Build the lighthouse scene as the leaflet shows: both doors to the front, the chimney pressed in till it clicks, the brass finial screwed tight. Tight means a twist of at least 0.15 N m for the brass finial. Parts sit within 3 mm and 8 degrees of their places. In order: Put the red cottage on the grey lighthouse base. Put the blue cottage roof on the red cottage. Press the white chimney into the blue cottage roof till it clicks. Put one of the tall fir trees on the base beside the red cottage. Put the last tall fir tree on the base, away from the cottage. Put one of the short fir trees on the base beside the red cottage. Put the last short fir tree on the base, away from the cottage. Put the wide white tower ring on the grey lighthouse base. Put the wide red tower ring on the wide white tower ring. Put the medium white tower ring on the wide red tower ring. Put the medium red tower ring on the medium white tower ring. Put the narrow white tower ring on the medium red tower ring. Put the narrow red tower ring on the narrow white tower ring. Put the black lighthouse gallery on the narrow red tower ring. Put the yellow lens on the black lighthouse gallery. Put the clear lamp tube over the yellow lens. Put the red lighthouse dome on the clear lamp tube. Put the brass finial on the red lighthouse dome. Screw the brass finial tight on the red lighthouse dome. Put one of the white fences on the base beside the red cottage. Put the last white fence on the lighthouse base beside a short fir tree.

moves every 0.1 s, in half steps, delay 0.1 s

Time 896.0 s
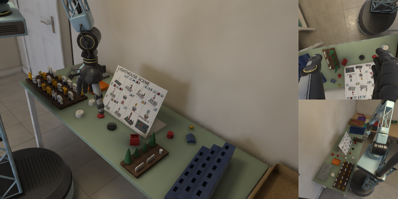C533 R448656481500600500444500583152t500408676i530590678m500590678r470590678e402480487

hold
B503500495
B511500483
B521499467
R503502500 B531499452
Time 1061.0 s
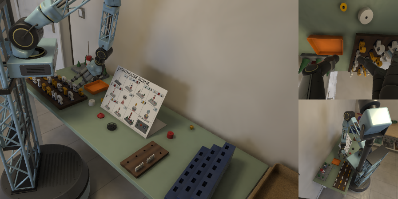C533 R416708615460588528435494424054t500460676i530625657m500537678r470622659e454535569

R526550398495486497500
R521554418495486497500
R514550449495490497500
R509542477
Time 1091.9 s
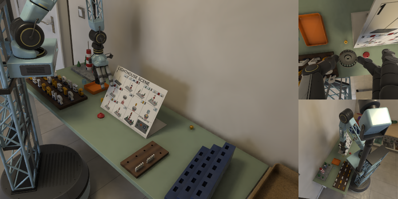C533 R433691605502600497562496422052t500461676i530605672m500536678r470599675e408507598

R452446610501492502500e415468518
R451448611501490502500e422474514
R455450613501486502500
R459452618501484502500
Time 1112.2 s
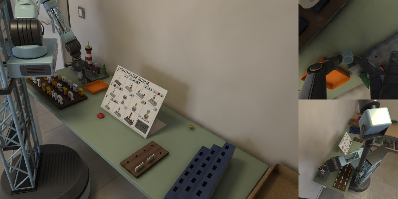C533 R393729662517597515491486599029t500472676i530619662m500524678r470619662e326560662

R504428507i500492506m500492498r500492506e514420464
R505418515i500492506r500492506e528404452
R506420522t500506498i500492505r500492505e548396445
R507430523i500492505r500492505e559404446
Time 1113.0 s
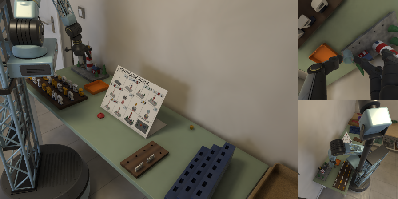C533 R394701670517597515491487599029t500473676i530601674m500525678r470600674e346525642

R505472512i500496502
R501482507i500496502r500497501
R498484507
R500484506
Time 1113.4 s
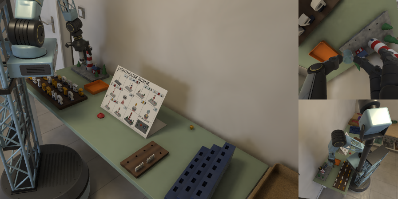C533 R395696672517597515491487599029t500473676i530597676m500525678r470595676e360518636

R501482507500498500500
R502482509
R502484509i500498500
R501484507
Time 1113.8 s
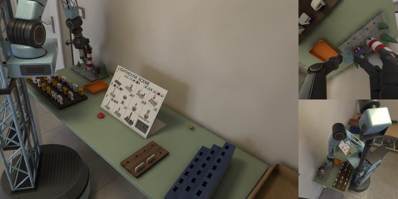C533 R395692674517597515490487599029t500473676i530596676m500525678r470595676e373514629

R501484507
R502484506
R502484506501498502500
R501482507
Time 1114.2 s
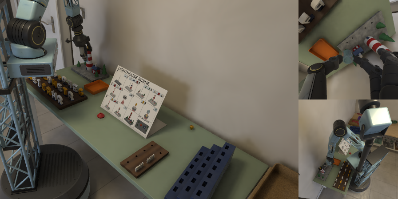C533 R395689676516597515489486598029t500473676i530594676m500525678r470595676e380512625

R501482507e512492484
R503466519500498500500e516486473
R503440537500494500500e520476456
R504420550500492500500e518472447
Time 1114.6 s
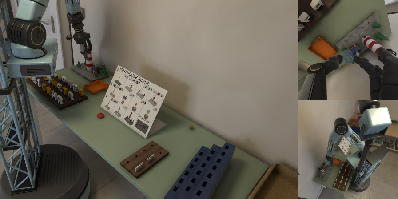C533 R396681680516597516487486598029t500473676i530594676m500525678r470595676e383509619

R501412562500486500500e525476449
R497406579500480500500e533484456
R496410590498474501500
R494422597498472501500
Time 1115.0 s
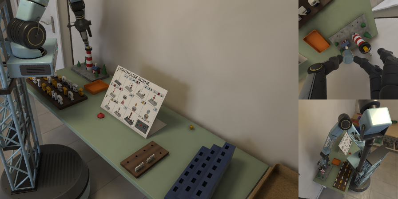C533 R395662696514597517474487596029t500473676i530594676m500525678r470595676e389505610

R492456594501474502500
R491490587501478502500
R494518561501486502500
R498530531500492500500
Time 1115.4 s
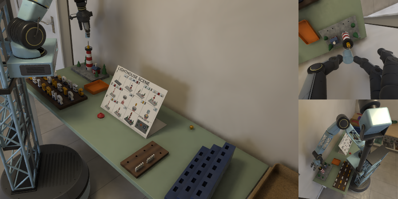C533 R393658713510598519459487590029t500473676i530594676m500525678r470595676e395511616

R498524510
hold
hold
hold
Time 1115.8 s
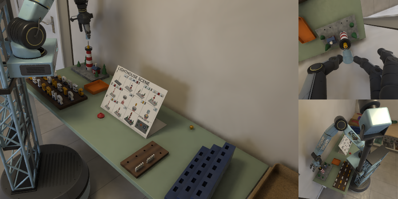C533 R393661714510598519458487590029t500473676i530594676m500525678r470595676e396513618

R499510496
R500520494
R502524496
R502526499
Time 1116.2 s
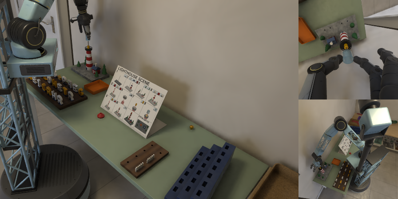C533 R393664714510598519458487590029t500473676i530594676m500525678r470595676e396514620

R502534499
R500546500
R500558500
R499566498
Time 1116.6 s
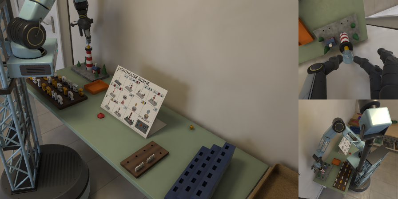C533 R393674714510598519458487590029t500473676i530594676m500525678r470595676e396518626

R500554500
R498536501
R500514500
R499504498
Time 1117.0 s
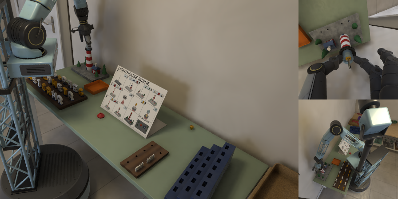C533 R393682714510598519458487590026t500473675i530594676m500523677r470595676e395522631

hold
hold
Rt500502500i500502500m500496499r500501500
Rt500485506i500510496m500511504r500509496
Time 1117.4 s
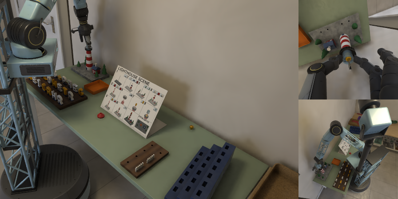C533 R393682714510598519458487590028t500473676i530595676m500525678r470595676e395522631

Rt500460507i500520489m500537506r500519489
Rt500443502i500523485m500553503r500520488
Rt500447497i500519486m500546499r500518487
Rt500468494i500513490m500535494r500514490
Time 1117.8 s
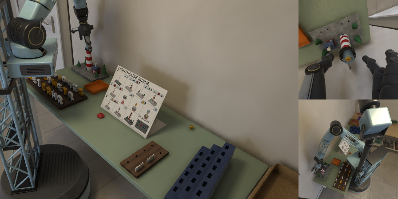C533 R393682714510598519458487590124t500425682i530618662m500571683r470616664e395522631

Rt500484495m500519495
Rt500491496r500505496
hold
R500486497t500501498m500498499
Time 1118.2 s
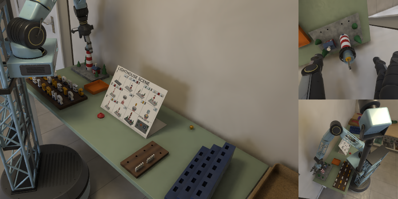C533 R393682714510598519458487590152t500408677i530625657m500590679r470625657e395522631

R499464493500498500500t500506499m500494499
R498448473500492500500t500509500m500491500
R498448443497484503500t500510500m500490500
R505464411495478504500t500510500m500490500
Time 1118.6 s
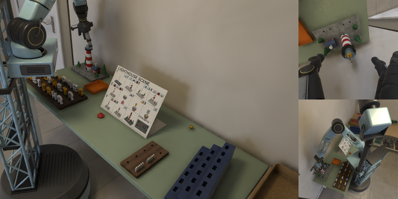C533 R392673708509598519453487587140t500417676i530625657m500580678r470625657e396516622

R515486389494476505500t500508500m500489500e543468421
R523510380494478505500t500507499m500489499e543478431
R531528380494484505500t500506499m500489500e541488446
R535540382494488502500t500506499m500489500e536494459
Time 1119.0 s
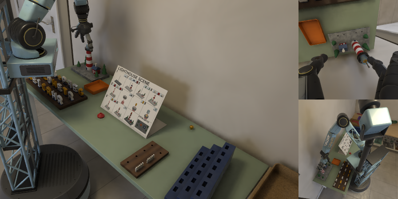C533 R397674684504598517440488579117t500426676i530625657m500567678r470625657e404510608

R540544384494490502500t500507499m500489500e532498464
R540542381494490502500t500508500m500489500
R541540382494492502500t500509500m500488500
R541538382494490502500t500509500m500488498
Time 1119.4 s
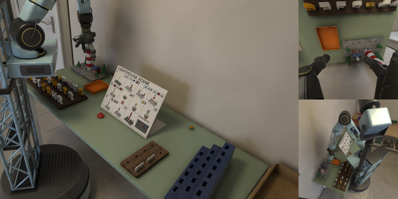C533 R406683660501599514434490575096t500434676i530625657m500553678r470625657e409509601

R542538384494488502500t500509500m500488493
R541538382494488502500t500509500m500489488
R538540382493488501500t500509500m500495492
R540540384493486501500t500509500m500496493
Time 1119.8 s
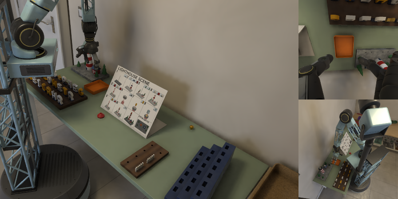C533 R415691635498599511428491569072t500444676i530625657m500539668r470625657e416511596

R542538387491486502500t500510496m500498496
R546538386491486502500t500511491
R548538384491484502500t500511488
R545540387493484501500t500505493
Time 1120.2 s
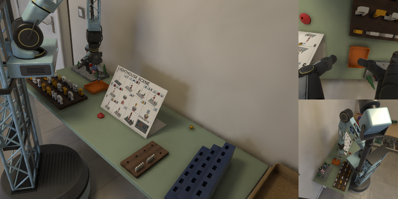C533 R424699611495600505421493560056t500457669i530625657m500537664r470625657e427515590

R543540388494486500500t500503493
R540540391494488500500t500500501i500499501m500497499r500499501e523536541
R539540395496488498500t500499499i500499500m500501500r500500499e533546538
R539544389497488497500t500500501m500499500r500499500e538558547
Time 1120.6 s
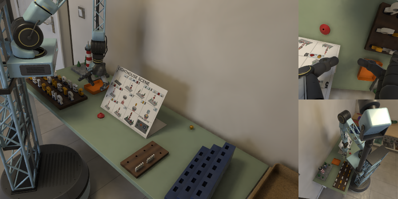C533 R433708588494600503415493552052t500460664i530624658m500536663r470624657e434523596

R535546393497488497500t500500499i500501499m500501501r500501499e542572551
R530550403499490496500t500501498i500503497m500501500e551580543
R526554414499492496500i500503497r500501500
R519552433499494496500i500505496
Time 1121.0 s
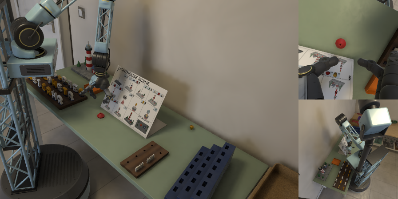C533 R440719567495600503411495545053t500461662i530620661m500537664r470625656e445540603

R510544462i500503497
R506532482
R502516493i500505496
Ri500505496
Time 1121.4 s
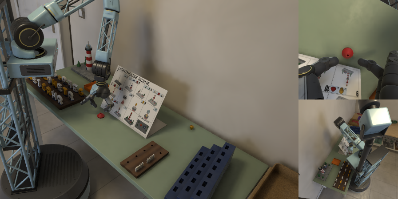C533 R442726561496600502410496544053t500461662i530620661m500537664r470625657e451550606

hold
hold
R501516502
R500534503
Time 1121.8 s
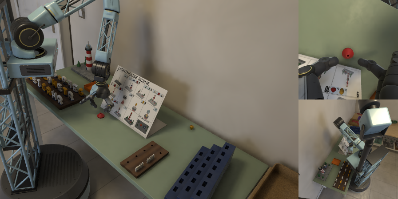C533 R442727561496600502410496544053t500461662i530625657m500537664r470625657e451551607

R498544504
R500544503
R500538500
R500530500t500502497m500498497
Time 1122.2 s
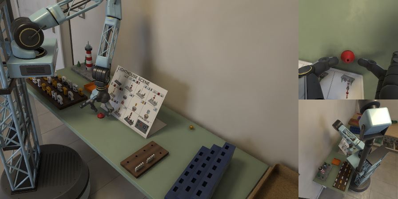C533 R441736562496600502411496544053t500461662i530625657m500537664r470625657e454562611

R500518500t500505496m500495496
R500508500m500495497
R500504500m500496499
Rm500495500
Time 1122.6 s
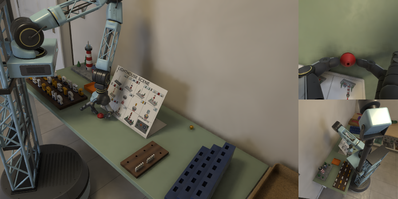C533 R441738562496600502410496544044t500465657i530625657m500532660r470625657e455566612

R500502500t500501500m500495500
Rt500502501m500495500
R502502499t500504501m500495500
Rt500501501m500499500
Rt500503499i500498501m500496498r500499501
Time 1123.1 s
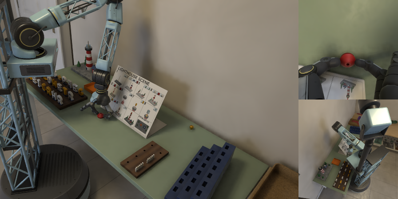C533 R442739562496600502410496544038t500467658i530625657m500528661r470625657e455566612

Rt500503499i500495505m500494497r500495504
Ri500493506r500492507
Ri500492506r500492507
R498498501i500492506r500492506
R498480507i500492506r500495504
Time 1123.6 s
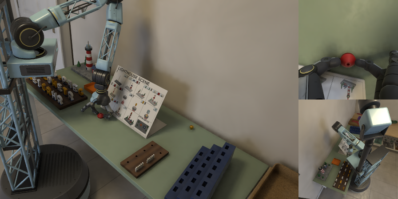C533 R442739562497600502410496544038t500467658i530616664m500528660r470617663e455566613

R494456518i500492505r500497502
R484434543t500504499i500492505m500493498r500495503
R474424568i500492505
R471422589t500505498i500492505r500493504
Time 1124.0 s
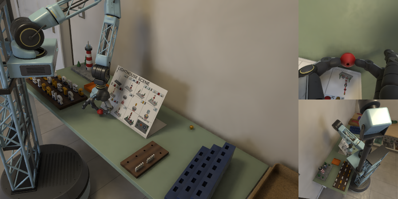C533 R439729568497600502411496544037t500467658i530607670m500528660r470610668e446550613

R469424598i500492505r500492505
R467430603i500494503r500492505
R467434605r500493504
R471444594
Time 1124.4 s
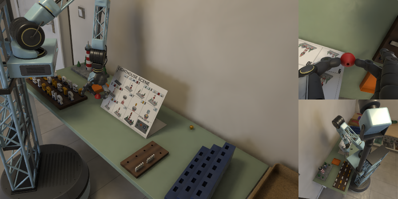C533 R432713589497600502411497545037t500467658i530598675m500528660r470602673e429528610

R476452582i500498501
R478460575
R479462574i500497501r500498501
R478462575
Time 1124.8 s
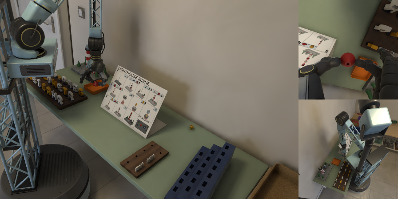C533 R427703606497600501410497544037t500467658i530596676m500528661r470599675e423517599

R477460581e505478448
R473458595
R467456608
R465452615
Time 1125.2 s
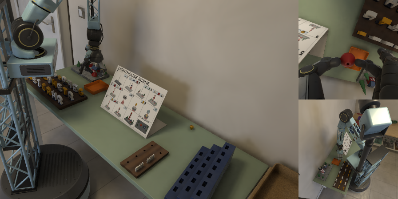C533 R421694625497600501410497544037t500467658i530594676m500528661r470598675e422513593

R463450616
R462450618
R462450618
R462448615
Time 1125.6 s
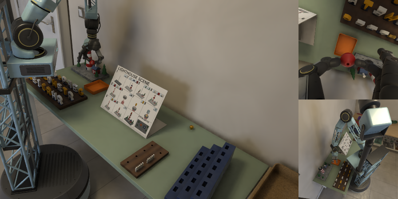C533 R413683649497600501410497544037t500467658i530594676m500528661r470598675e418511595

R463446614
R466444614
R469442617
R469446620
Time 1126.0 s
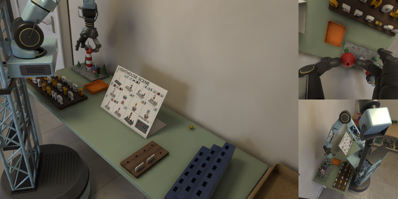C533 R405672673497600501410496544037t500467658i530594676m500528661r470598675e415512601

R469454623
R467470624
R469486620
R471506604
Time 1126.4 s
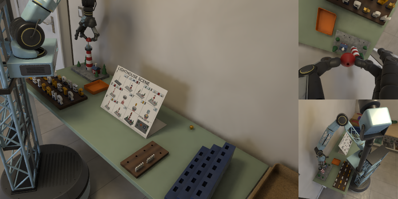C533 R398663699496600501410496544037t500467658i530594676m500528661r470598675e413519614

R479518582
R485528550
R493530522
R500520506
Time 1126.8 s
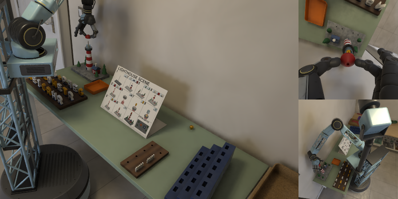C533 R393667714496600501411496544037t500467658i530594676m500528661r470598675e413527625

hold
hold
R499500498
R497508497
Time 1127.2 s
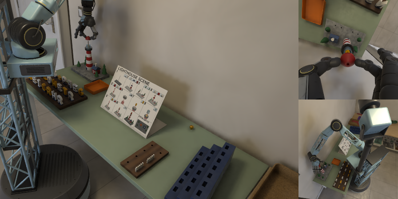C533 R393669714496600502410496544037t500467658i530594676m500528661r470598675e413527625

R498518494
R499522496
R500524497
R500528500
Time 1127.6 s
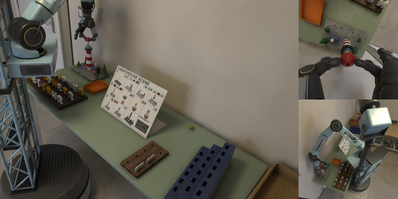C533 R393673714496600502410496544037t500467658i530594676m500528661r470598675e413529627

R502534499
R502534499
R499528498
R499514498
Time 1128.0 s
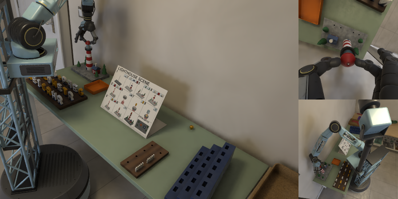C533 R393680714496600502410496544037t500468658i530594676m500528661r470598675e414532630

hold
hold
Rm500494498r500499500
Rt500498505i500505498m500501505r500503498
Rt500481517i500515492m500522517r500513492
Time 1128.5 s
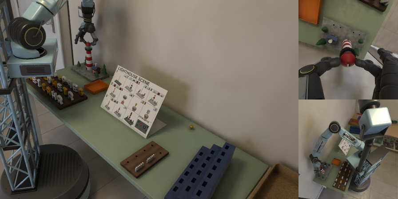C533 R393681714496600502410496544037t500468659i530595676m500528662r470597675e414532630

Rt500459521i500521488m500548519r500517490
Rt500446513i500520487m500557511r500516490
Rt500458503i500516489r500515489
Ri500511491r500512490
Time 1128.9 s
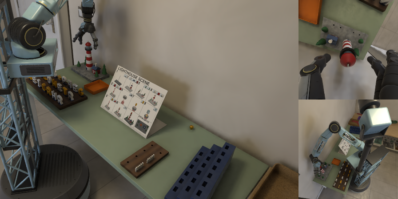C533 R393681714496600502410496544143t500418679i530618662m500585680r470616664e414532630

Rt500490497m500506498
Rt500495498
R502498499t500499499m500500499
R502480496t500504500m500495500
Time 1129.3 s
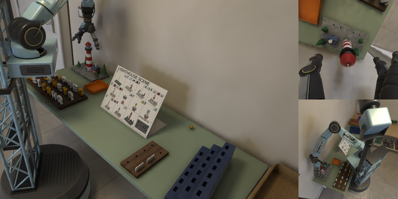C533 R393681714496600502410496544152t500409676i530625657m500590678r470624657e414532630

R505460490t500507500m500492500
R521446466t500510500m500490500
R541446438500498500500t500510500m500490500
R566458414t500509499m500490499
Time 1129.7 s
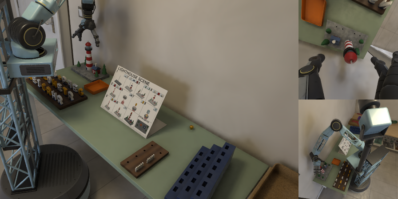C533 R397671707497600502410496544136t500419677i530625657m500578678r470625657e414524621

R578474401t500507499m500490499
R584488398t500506500m500489500
R587494398497498500500t500506500m500489500
R589500404t500507500m500489501
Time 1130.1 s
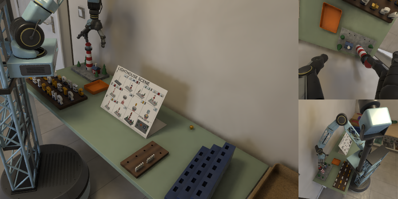C533 R415667687497600502410496543115t500427676i530625657m500565678r470625657e420517603

R590506409t500508499m500489500
R593514412500500500500t500508499m500488500
R595518415502500499500t500508500m500488500e539502435
R597522416t500508500m500489500
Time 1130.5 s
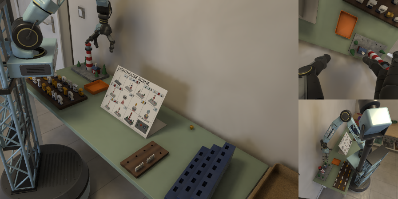C533 R434670668497600503409496542093t500436676i530625657m500551678r470625657e428515589

R598524421t500509500m500489500
R600526424t500510500m500488500
R603524424t500510500m500488500
R605522422497500497500t500509500m500488500
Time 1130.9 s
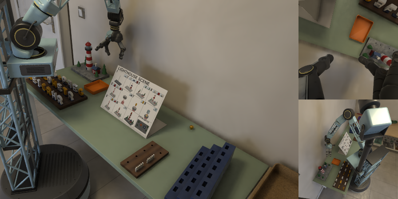C533 R456675652497600503409496542069t500446676i530625657m500538678r470625657e437519577

R603520424t500510500m500495500
R603518427t500511500m500496500
R603518424t500512500m500498500
R606516421499500498500t500512500
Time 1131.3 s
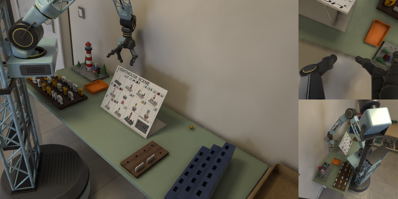C533 R478679637498600502409497542051t500457676i530625657m500531678r470625657e445524565

R606514424t500501500m500498500
R605512422t500502499i500497503m500494498r500498502
R602514419499500498500t500502500i500500501m500500499r500500501
R601514421t500505500m500501500
